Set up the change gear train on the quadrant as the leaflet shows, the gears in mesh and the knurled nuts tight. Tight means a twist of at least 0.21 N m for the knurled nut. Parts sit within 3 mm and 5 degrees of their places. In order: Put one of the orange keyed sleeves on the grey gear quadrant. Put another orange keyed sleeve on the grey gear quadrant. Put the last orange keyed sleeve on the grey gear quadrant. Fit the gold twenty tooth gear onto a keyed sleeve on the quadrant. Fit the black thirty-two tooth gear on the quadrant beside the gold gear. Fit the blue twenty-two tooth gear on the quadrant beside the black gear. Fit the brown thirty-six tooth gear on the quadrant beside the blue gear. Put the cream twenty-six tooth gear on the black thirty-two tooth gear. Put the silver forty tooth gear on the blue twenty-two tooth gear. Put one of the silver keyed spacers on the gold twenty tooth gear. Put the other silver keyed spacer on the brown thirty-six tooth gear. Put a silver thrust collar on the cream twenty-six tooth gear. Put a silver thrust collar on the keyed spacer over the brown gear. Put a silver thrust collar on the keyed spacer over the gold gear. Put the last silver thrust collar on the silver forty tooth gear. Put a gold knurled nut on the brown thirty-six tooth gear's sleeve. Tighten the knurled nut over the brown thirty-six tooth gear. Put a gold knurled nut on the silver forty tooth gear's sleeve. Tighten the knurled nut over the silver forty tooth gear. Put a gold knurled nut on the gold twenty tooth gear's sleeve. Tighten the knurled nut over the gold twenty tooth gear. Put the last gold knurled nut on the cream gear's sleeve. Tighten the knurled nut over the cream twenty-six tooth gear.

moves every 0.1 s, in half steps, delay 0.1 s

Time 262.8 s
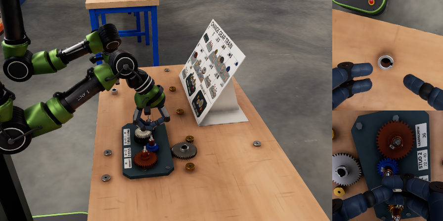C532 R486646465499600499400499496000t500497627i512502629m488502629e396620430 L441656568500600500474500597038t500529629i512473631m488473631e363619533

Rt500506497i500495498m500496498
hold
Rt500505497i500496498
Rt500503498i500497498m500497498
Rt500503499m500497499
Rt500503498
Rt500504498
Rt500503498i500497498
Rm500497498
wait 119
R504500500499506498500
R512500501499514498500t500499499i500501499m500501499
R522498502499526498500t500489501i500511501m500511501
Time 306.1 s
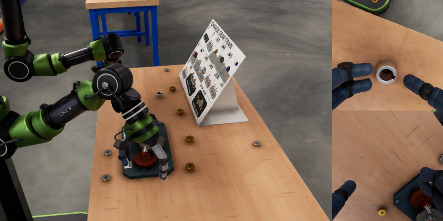C532 R485637410500600501417500556092t500445646i512554647m488554647e393620425 L441666567500600499462500593038t500529629i512473631m488473631e364619533

R492500416498530501500 L498514501
R493500436500524500500 L498510501
R494502451500518500500 L498508501
R496504466498514501500 L500506500
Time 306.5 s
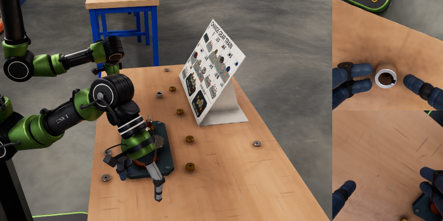C532 R484637396500600500428500570092t500445646i512554647m488554647e395620424 L441668567500600499462500593038t500529629i512473631m488473631e364619533

R497502477 L499504498
hold
R499500494499502498500
hold
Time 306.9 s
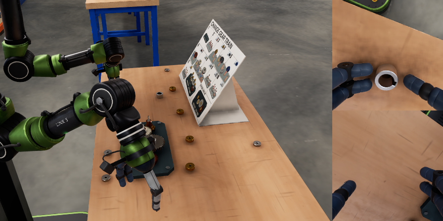C532 R483638391500600500433500574092t500445646i512554647m488554647e396620423 L441669567500600499462500593038t500529629i512473631m488473631e364619533

hold
L498500501
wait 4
R498498501 L498500501
hold
hold
Lt500495500i500505500m500505500
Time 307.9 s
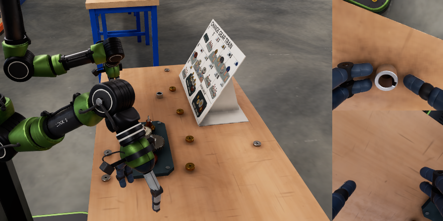C532 R484638391500600500433501574092t500445646i512554647m488554647e396620423 L441669567500600499462500593038t500529629i512473631m488473631e364619533

hold
Lt500495500i500505500m500505500
Lt500495500i500505500m500505500
Lt500495500i500505500m500505500
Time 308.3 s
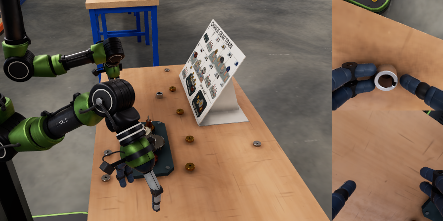C532 R484638391500600500433501574092t500445646i512554647m488554647e396620423 L441669567500600499462500593029t500524629i512478631m488478631e364619533

Lt500495500i500505500m500505500
Lt500501500i500501500m500505500
Lt500501500m500505500
Lt500497499i500502499m500501499
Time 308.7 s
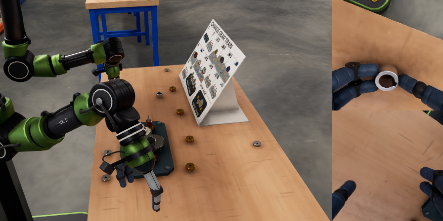C532 R484638391500600500433501574092t500445646i512554647m488554647e396620423 L441669567500600500462500593022t500521630i512481631m488483631e364619533

Lt500493497i500504498m500502498
hold
Lt500494497i500505498m500503498
Li500506498m500504498
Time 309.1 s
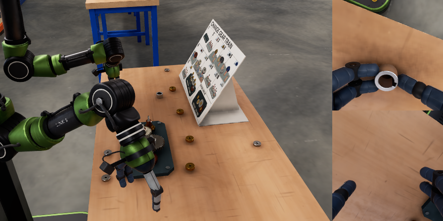C532 R484638391500600500433501574092t500445646i512554647m488554647e396620423 L441669567500600499462500593020t500519629i512481631m488483631e364619533

L498498501
hold
L501496497500502500500
L504492491500508500500
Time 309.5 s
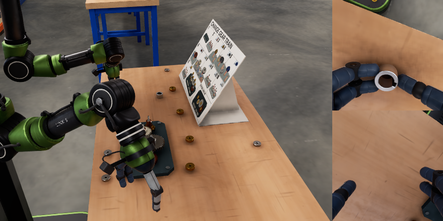C532 R484638391500600500433501574092t500445646i512554647m488554647e396620423 L441669567500600499462500593020t500519629i512481631m488483631e364619533

L511486478500516500500
L517480464500526500500
L521474455500532500500
L525472448500536500500
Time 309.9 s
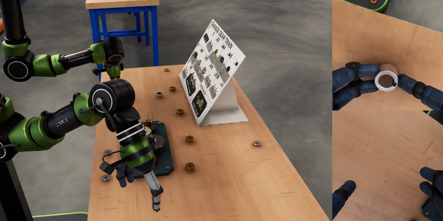C532 R484638391500600500433501574092t500445646i512554647m488554647e396620423 L444667564499600500471500596020t500519629i512481631m488483631e364619534

L525470448499538498500
L525470448497538499500
L524470451497538499500
L527468452498538501500
